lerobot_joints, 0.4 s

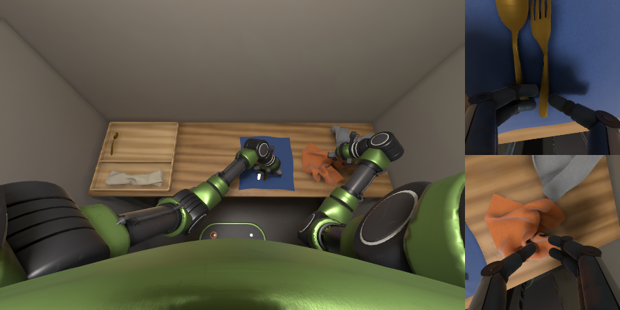R joints 42 2 104 33 -107 70, 422 -461 127, 14 -21 -97, -28 -95 16, 18, tips 0 -19 145, 12 17 147, -12 17 147. L joints -42 14 67 39 -67 104, 404 -160 12, 0 0 -100, -30 -95 0, 14, tips 0 16 128, 12 -14 130, -12 -16 130. Torso joints 795. Base. Head 0 66. Camera 93 -2 918, 41 0 -91, 0 -100 0
{"right_j1.pos": 41.7, "right_j2.pos": 1.5, "right_j3.pos": 103.5, "right_j4.pos": 33.3, "right_j5.pos": -107.5, "right_j6.pos": 69.6, "right_grip.pos": 15, "right_thumb_x.pos": 0.0, "right_thumb_y.pos": -18.5, "right_thumb_z.pos": 145.1, "right_index_x.pos": 11.5, "right_index_y.pos": 17.1, "right_index_z.pos": 146.5, "right_middle_x.pos": -11.5, "right_middle_y.pos": 16.9, "right_middle_z.pos": 146.6, "left_j1.pos": -42.2, "left_j2.pos": 14.3, "left_j3.pos": 67.3, "left_j4.pos": 39.2, "left_j5.pos": -67.3, "left_j6.pos": 103.7, "left_grip.pos": 11, "left_thumb_x.pos": 0.0, "left_thumb_y.pos": 16.3, "left_thumb_z.pos": 128.3, "left_index_x.pos": 11.5, "left_index_y.pos": -14.4, "left_index_z.pos": 129.7, "left_middle_x.pos": -11.5, "left_middle_y.pos": -15.6, "left_middle_z.pos": 129.8, "t1.pos": 795.2, "forward.pos": 0.0, "left.pos": 0.0, "turn_left.pos": 0.0, "pan.pos": 0.0, "tilt.pos": 65.9}

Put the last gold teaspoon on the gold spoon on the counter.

{"right_j1.pos": 41.7, "right_j2.pos": 1.5, "right_j3.pos": 103.6, "right_j4.pos": 33.3, "right_j5.pos": -107.5, "right_j6.pos": 69.6, "right_grip.pos": 15, "right_thumb_x.pos": 0.0, "right_thumb_y.pos": -18.5, "right_thumb_z.pos": 145.5, "right_index_x.pos": 11.5, "right_index_y.pos": 17.0, "right_index_z.pos": 146.3, "right_middle_x.pos": -11.5, "right_middle_y.pos": 16.8, "right_middle_z.pos": 146.7, "left_j1.pos": -42.3, "left_j2.pos": 13.4, "left_j3.pos": 70.4, "left_j4.pos": 38.3, "left_j5.pos": -69.1, "left_j6.pos": 104.1, "left_grip.pos": 15, "left_thumb_x.pos": 0.0, "left_thumb_y.pos": 18.6, "left_thumb_z.pos": 129.0, "left_index_x.pos": 11.5, "left_index_y.pos": -17.1, "left_index_z.pos": 130.5, "left_middle_x.pos": -11.5, "left_middle_y.pos": -17.8, "left_middle_z.pos": 130.8, "t1.pos": 795.2, "forward.pos": 0.0, "left.pos": -0.1, "turn_left.pos": 0.0, "pan.pos": 0.1, "tilt.pos": 65.8}
